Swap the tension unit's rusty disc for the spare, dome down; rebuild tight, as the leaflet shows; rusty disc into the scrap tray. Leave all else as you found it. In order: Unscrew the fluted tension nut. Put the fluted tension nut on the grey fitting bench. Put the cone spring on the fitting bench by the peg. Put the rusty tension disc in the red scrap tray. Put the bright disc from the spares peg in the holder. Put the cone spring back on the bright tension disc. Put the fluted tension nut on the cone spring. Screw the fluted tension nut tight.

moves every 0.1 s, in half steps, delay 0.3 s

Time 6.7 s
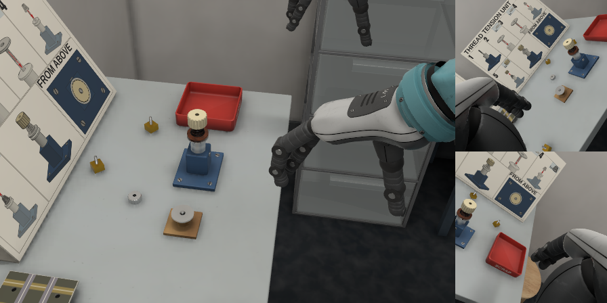C542 R537601431500600500409500542096t515488623i521606624m504606625e620585444 L527598343500600500591500457096t515512623i521394624m504394625e574606296

hold
B502500505
B506501517
B512502534
B518503549
B521503559
B523503564
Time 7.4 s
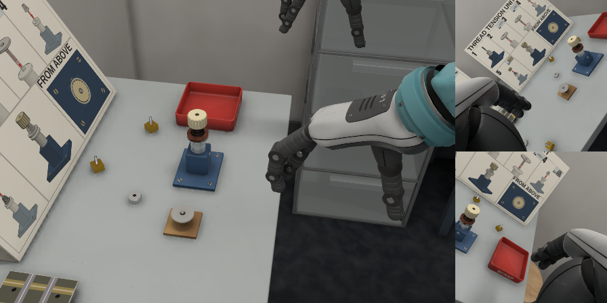C542 R530601426500600500407500537096t515488623i521606624m504606625e612585444 L524598339500600500593500462096t515512623i521394624m504394625e573606294

B523504564
B522504560
B519503552
B514502540
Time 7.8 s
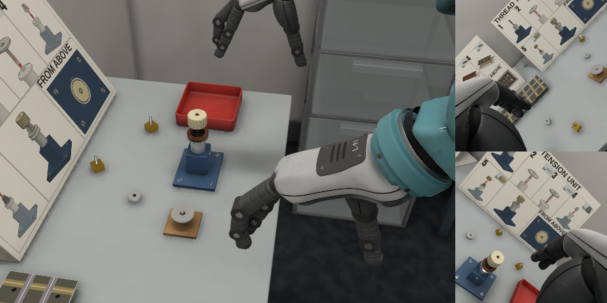C542 R503601408500600500402500519096t515488623i521606624m504606625e581585441 L515598321500600500598500481096t515512623i521394624m504394625e572606286

B508501524
hold
hold
hold
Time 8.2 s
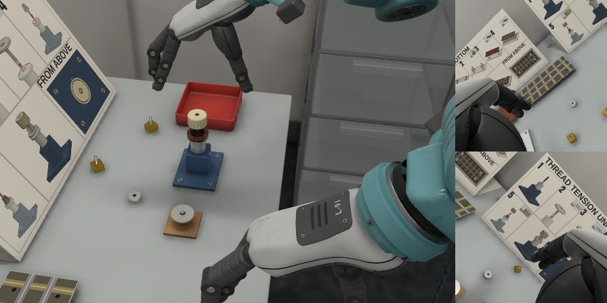C542 R489601394500600500400500506096t515488623i521606624m504606625e563585437 L511598309500600500600500493096t515512623i521394624m504394625e572606282

hold
hold
hold
hold
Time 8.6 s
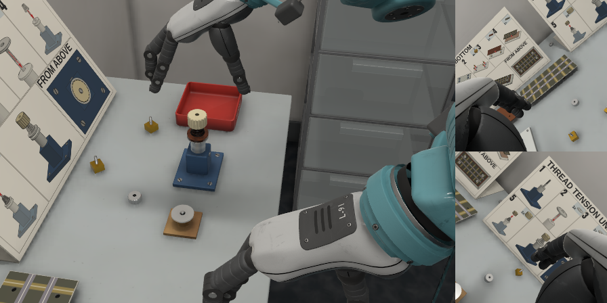C542 R489601393500600500400500506096t515488623i521606624m504606625e561585436 L511598308500600500600500494096t515512623i521394624m504394625e572606281

Ri501500500m501500500
Ri502500500m502500500
Ri502500500
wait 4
R499508520500510500500t500503501i500493501m500496500
R495516542500520500500t500509501i500488501m500491500
R491530553500528500500t500511501i501486500m500488500
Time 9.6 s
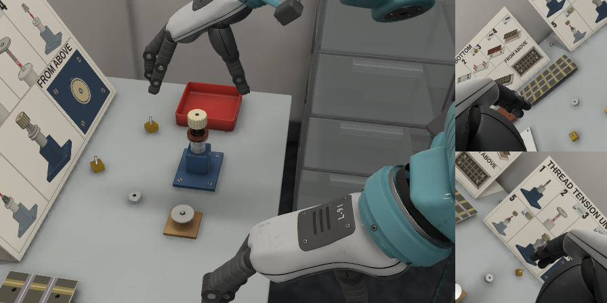C542 R488601393500600500400500506096t515488623i523606624m506606625e561585436 L511598308500600500600500494096t515512623i521394624m504394625e572606281

R491540553500532500500t500512500i501489500m500488500
R492546545500534500500t500511500i500488500m500488500
R496548534500534500500t500512500i500488500m500488500
R499542518502526500500t500513500i500495500m501488500
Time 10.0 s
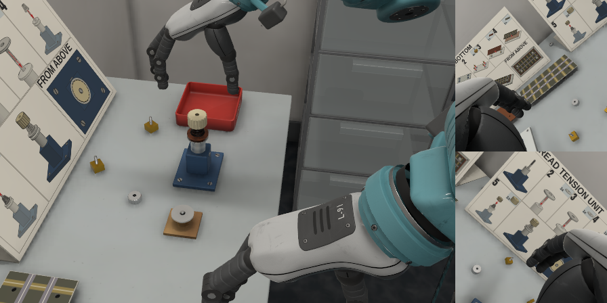C542 R487605402500600500402500522081t515498625i524591625m506596625e564586437 L511598308500600500600500494096t515512623i521394624m504394625e572606281

R501530508502518500500i500495500m501495500
R500516502t500503500m500495500
R500506500t500498500i500499500m500499500
Rt500508499i500496500m500494499
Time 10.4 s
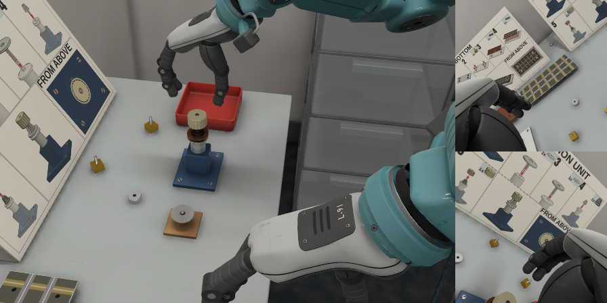C542 R486615408500600500410500543051t515514624i524580625m507580625e567589435 L511598308500600500600500494096t515512623i521394624m504394625e572606281

Rt500501500i500499500m500499500
R500502500500504500500t500506500i500496500m500496500
R500512500500516500500t500500501i500499500m500499500
R500524502500530500500t500509499i500495499m500496499
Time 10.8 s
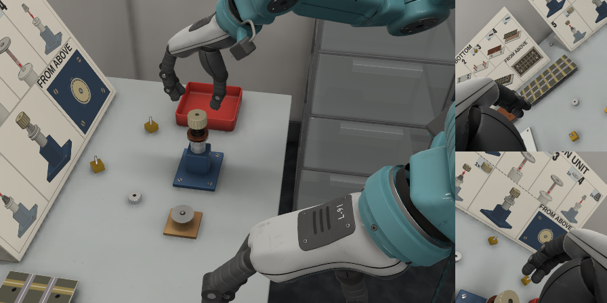C542 R486616408500600500410500544043t515518624i524576625m507576625e567590435 L511598308500600500600500494096t515512623i521394624m504394625e572606281

R500534500500538500500t500499500i500501500m500501500
R502538500500538500500
R502534502500538500500
R500524502500544500500
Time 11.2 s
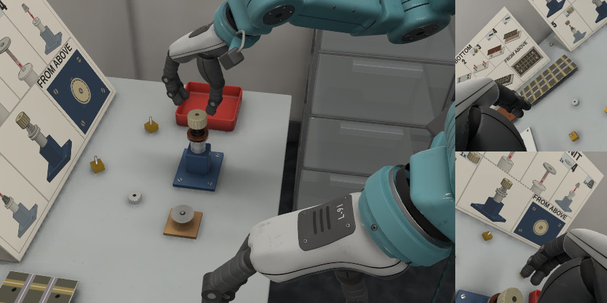C542 R486621408500600500420500560036t515522624i524573625m507574625e566592430 L511598308500600500600500494096t515512623i521394624m504394625e572606281

R498512500502568500500e463504441
R498502500502594500500e446494422
R496496497502596502500e451496392
R498496500500586500500e467498362
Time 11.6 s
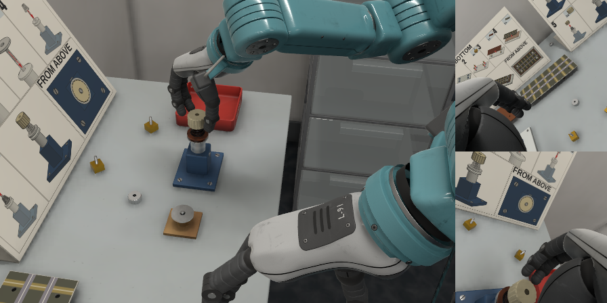C542 R486626408500600499441501581042t515518624i524575625m507576625e565595424 L511598308500600500600500494096t515512623i521394624m504394625e572606281

R502502500500582498500e466484356
R504504501500592498500e447450371
R502502498502594498500e437426408
R501502494502558498500
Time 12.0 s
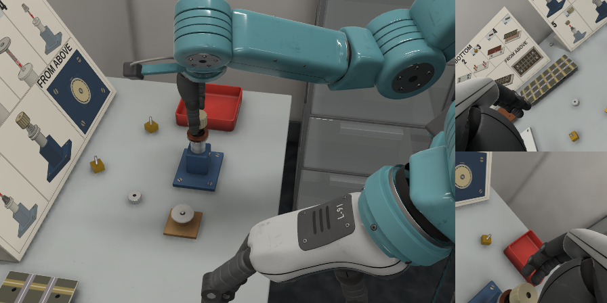C542 R486625408499600499504501600043t515518624i524575625m507576625e556594402 L511598308500600500600500494096t515512623i521394624m504394625e572606281

R501500496502520498500
hold
hold
R500500500500498502500t500504500i500497500m500497500
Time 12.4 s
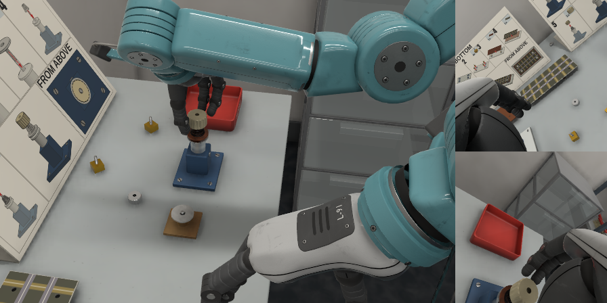C542 R486626408500600500553500585043t515518624i524575625m507576625e545583383 L511598308500600500600500494096t515512623i521394624m504394625e572606281

R500500498500496502500t500505500i500495500m500495500
R500500498500494500500t500505500i500495500
R500498500500494500500t500505500i500495500m500495500
R500498502500490500500t500504500i500495500m500495500
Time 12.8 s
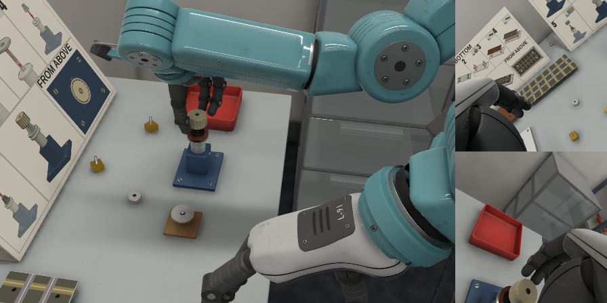C542 R486626408500600500553500585039t515520625i524574625m507574625e545583383 L511598308500600500600500494096t515512623i521394624m504394625e572606281

R500500502500478500500t500504500i500495500m500495500
R500500502500444500500t500505500i500495500m500495500e540548537
R498500502500408500500t500505500i500497500m500501500e563568584
R500502500500390500500t500504499i500498499m500498499e571564607
